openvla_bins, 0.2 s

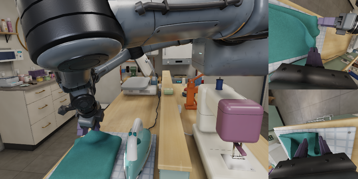R -248 209 804, -5 98 -21, 16 21 96, 39. L -154 151 670, 3 64 77, 15 -76 63, 2. Base. Camera 452, -3 -97 -25

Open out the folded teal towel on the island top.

128 139 126 126 128 128 105 128 128 128 128 128 128 0 128 128 128
